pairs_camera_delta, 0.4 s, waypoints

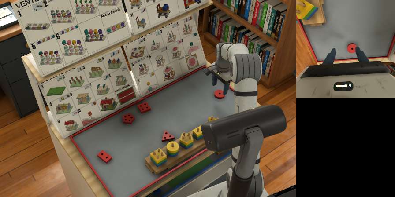R 334 -51 1860, 3 68 73, -57 -59 57, 64. Base. Camera 2299, -3 -67 -74

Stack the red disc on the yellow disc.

position x=+15 y=-3 z=+65 rotation rx=+0.4 ry=-0.3 rz=-0.3 | base forward=+1 left=+0 turn_left=+0.0
